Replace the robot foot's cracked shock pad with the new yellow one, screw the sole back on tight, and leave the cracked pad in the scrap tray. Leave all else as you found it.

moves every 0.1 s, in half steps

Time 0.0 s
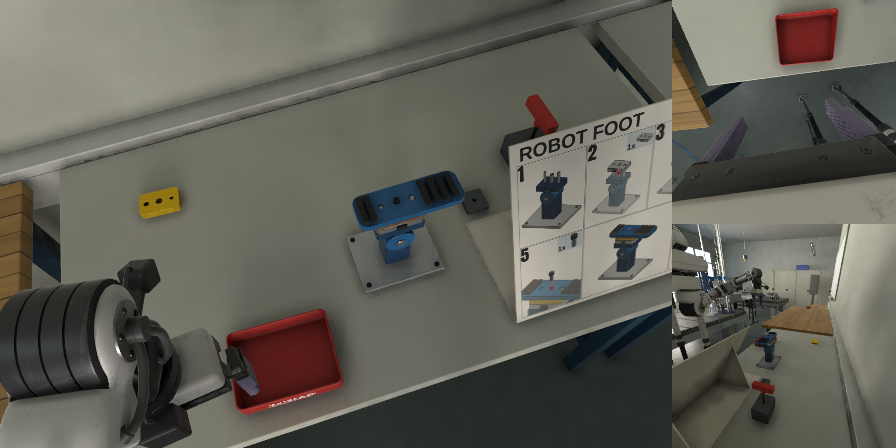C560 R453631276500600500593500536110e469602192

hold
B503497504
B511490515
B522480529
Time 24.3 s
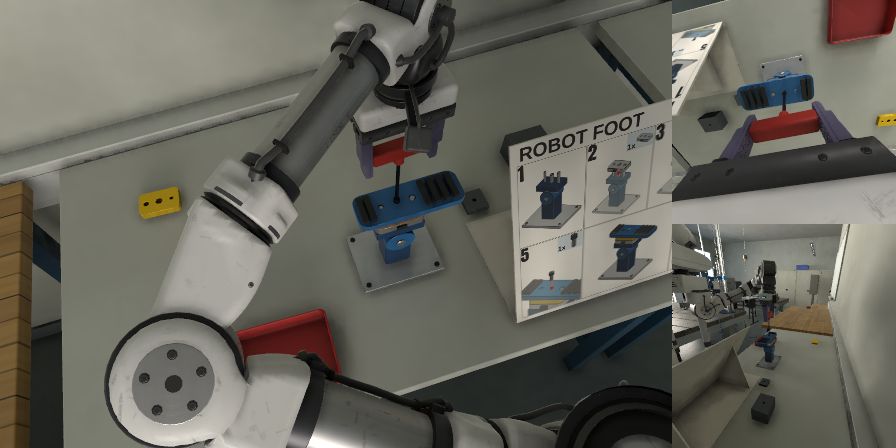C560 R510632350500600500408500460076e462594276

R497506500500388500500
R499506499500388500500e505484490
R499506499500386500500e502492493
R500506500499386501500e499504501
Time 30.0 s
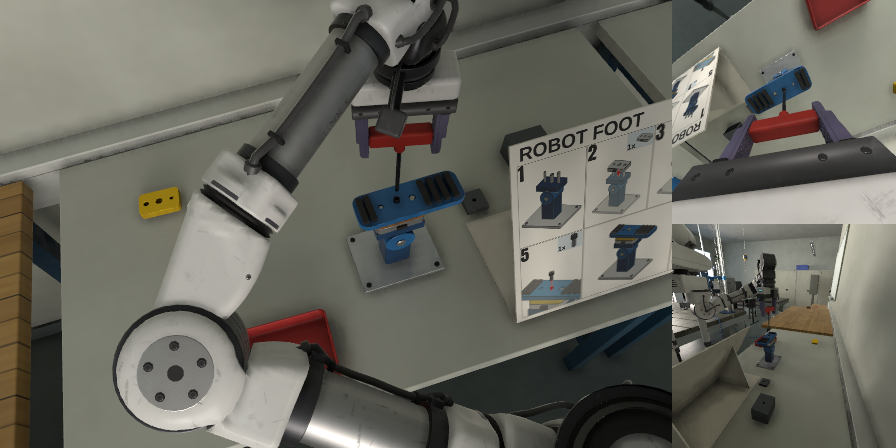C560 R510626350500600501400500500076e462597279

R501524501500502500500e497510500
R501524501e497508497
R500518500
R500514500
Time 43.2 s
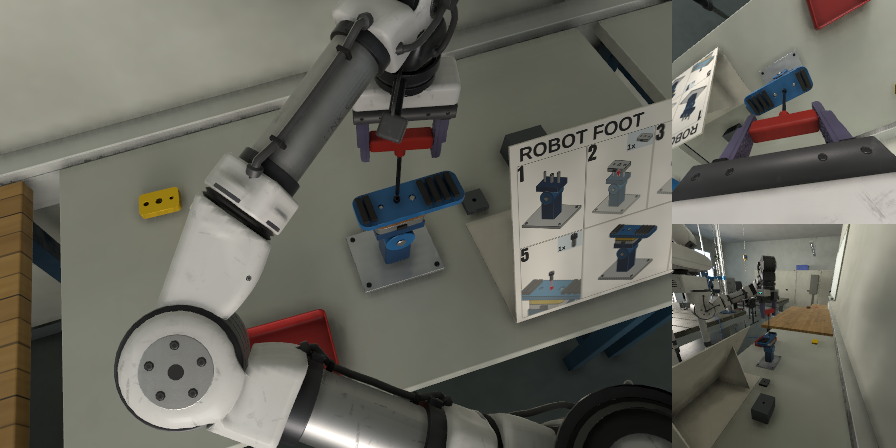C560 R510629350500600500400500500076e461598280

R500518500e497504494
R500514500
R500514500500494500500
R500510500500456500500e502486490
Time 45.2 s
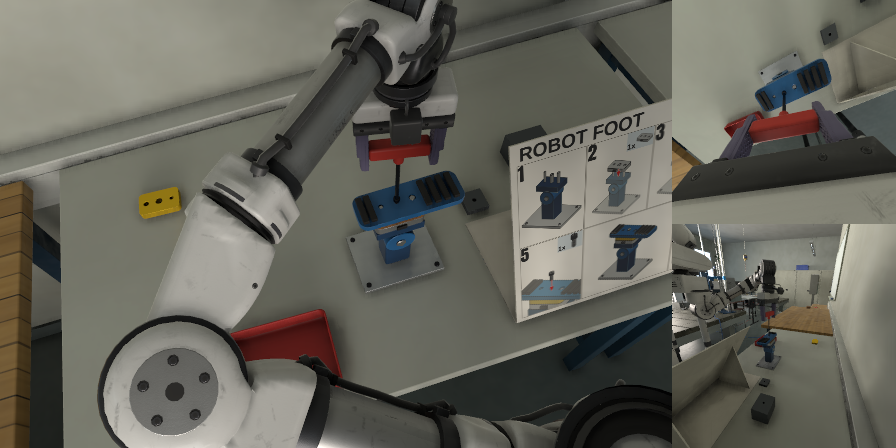C560 R510632349500600500599500514076e463589273

R501506499500388500500e500502500
R501504499499388499500e500504503
R501504499499388499500e498506504
R501504499499388499500e501498501
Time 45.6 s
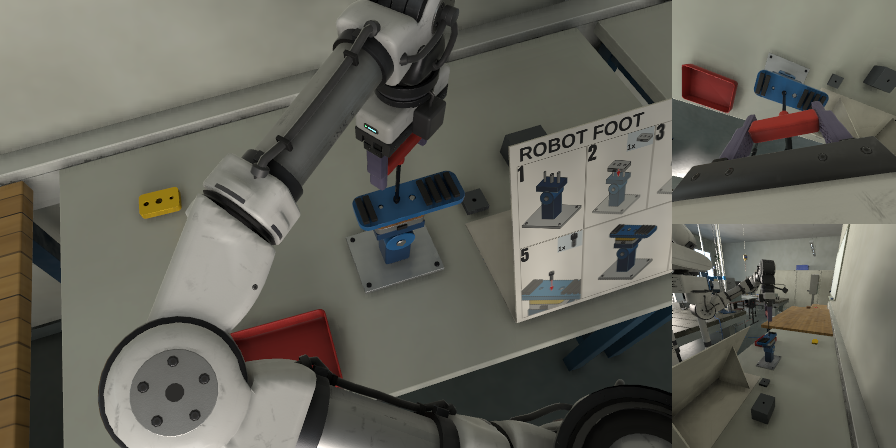C560 R510632349500600500566500576076e463589273

R501504501499386499500e500502503
R501504501499386499500e500500503
R501504501499388499500e500502503
R501504501500388500500
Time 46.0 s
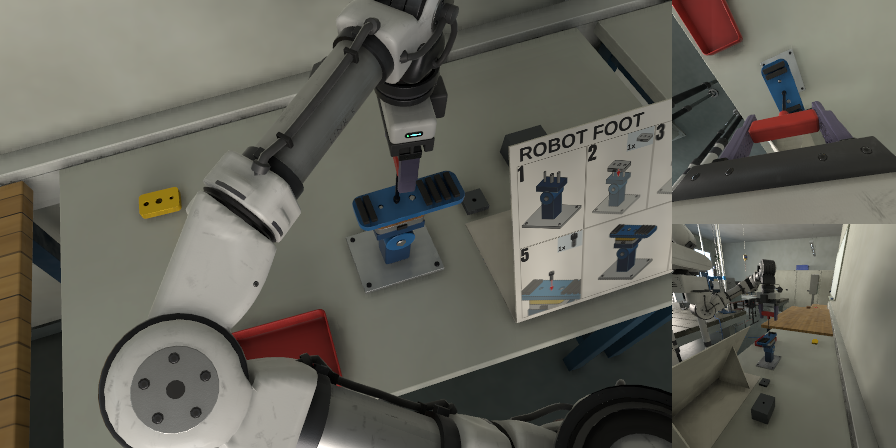C560 R511631350500600500479500598076e464589274

R501502501500394500500
R500492500500432500500
R500482500500474500500
R500474500
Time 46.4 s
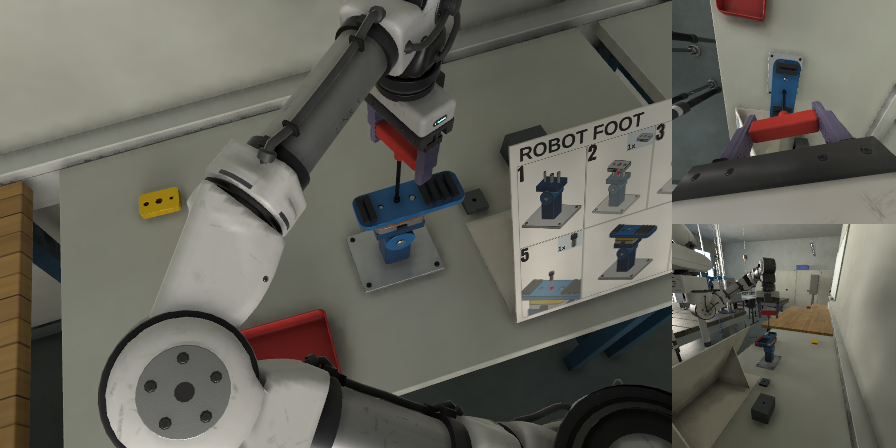C560 R511629350500600500442500582076e466583272

R500474500500508500500
R500482500500542500500
R501492499500580500500
R500496500500598500500e482544522
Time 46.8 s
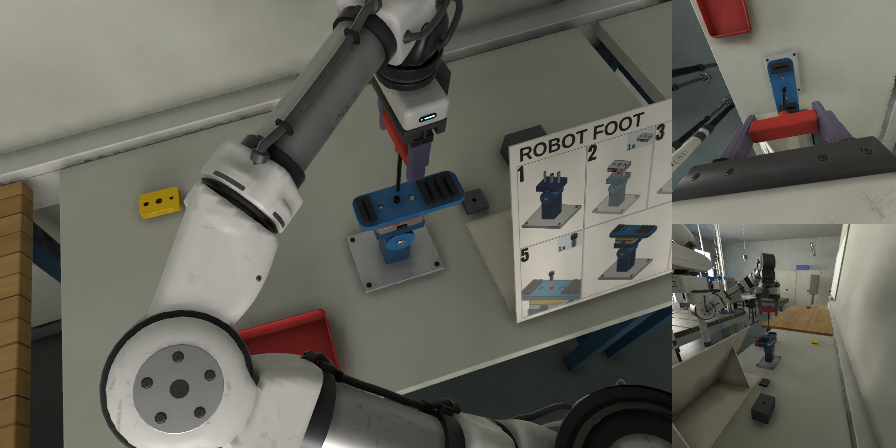C560 R511626350500600501478499598076e465587274

R499496499500602500500e489530518
R499496499499602501500e492526515
R499498499499596501500
R500500500500560500500
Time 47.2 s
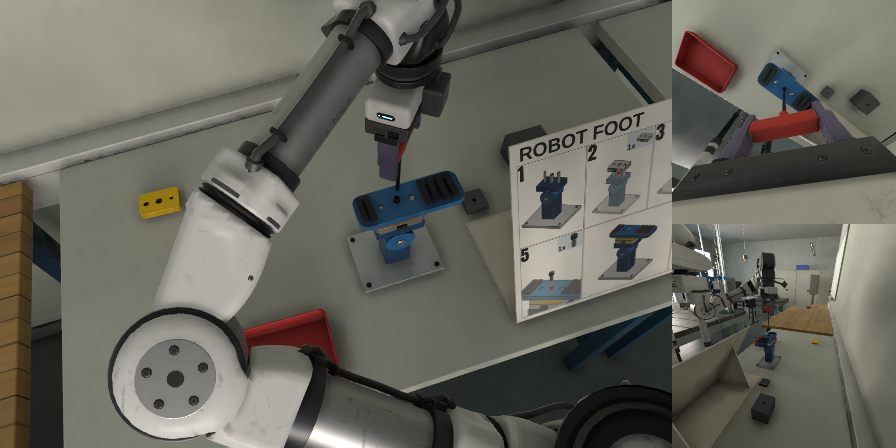C560 R511625349500600500546500589076e462594277

R500500500500522500500
hold
hold
R500514500500498500500
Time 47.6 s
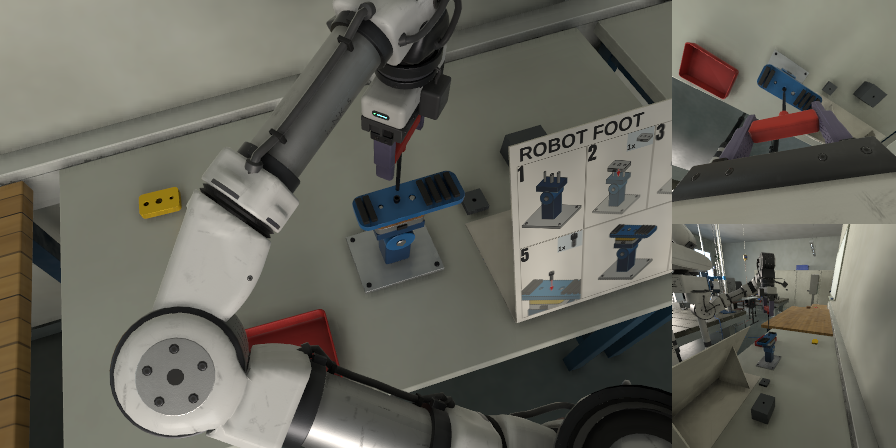C560 R511625349500600500550500587076e462595278

R500526500500496500500
R500524500
R501518499
R501514499
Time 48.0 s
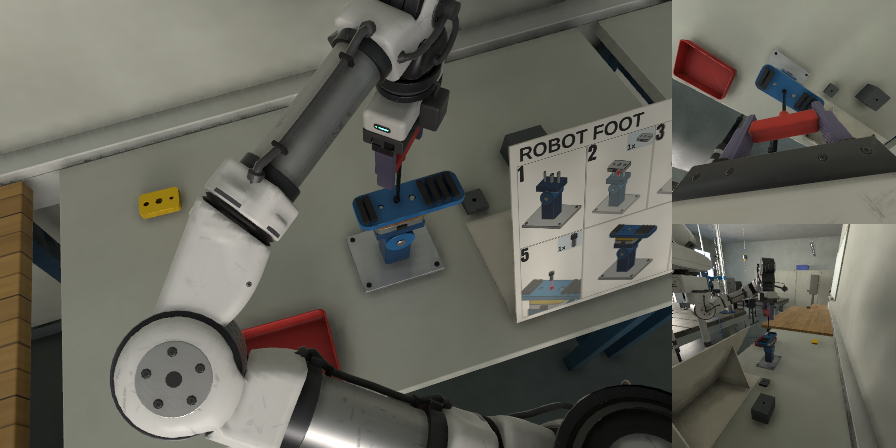C560 R511630349500600500548500588076e461597278

R500512500500494500500
R500510500500464500500e503484489
R499510501500432500500e506468480
R499510501500414500500e509464481
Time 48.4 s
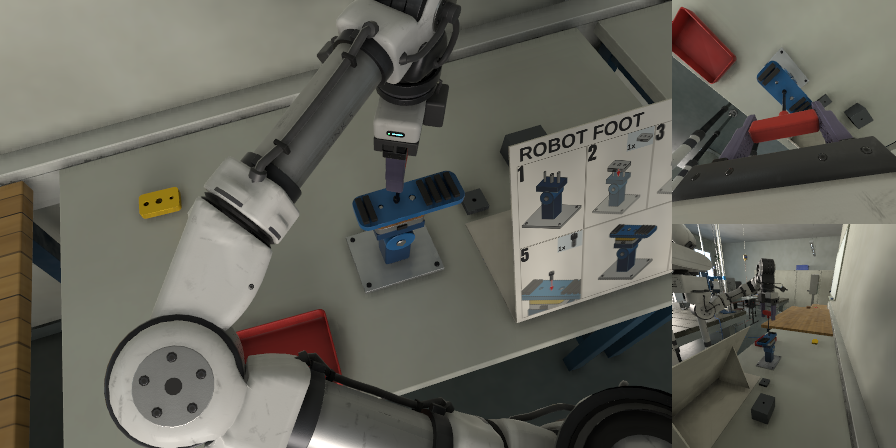C560 R511631349500600500517500598076e462594276

R500512503499410499500e511464482
R501512501500410500500
R501510501500418500500
R499500501500448500500
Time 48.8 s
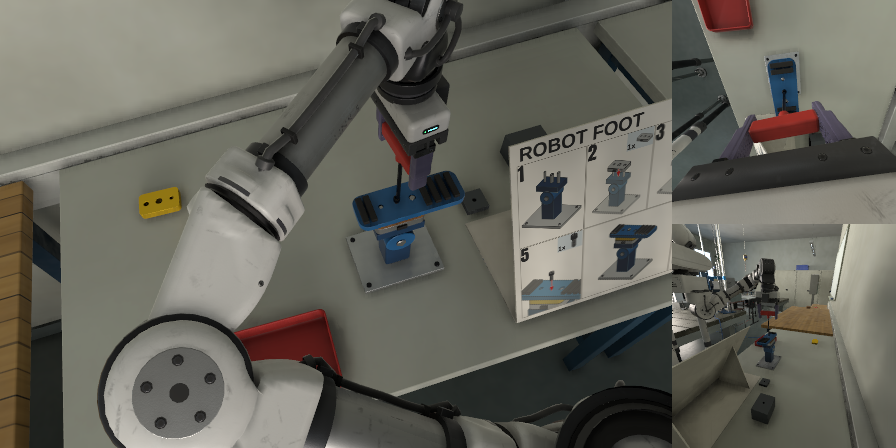C560 R511631350500600501459499591076e465586273

R499488501499480499500
R500474500
R501466499
R500476497
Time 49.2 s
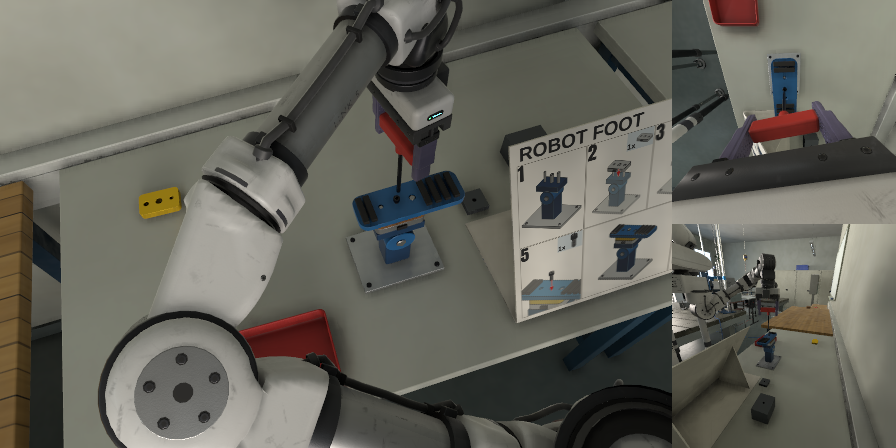C560 R511626350501600500455500589076e466584272

hold
hold
hold
R515500516e503506527
R533500535e506516557
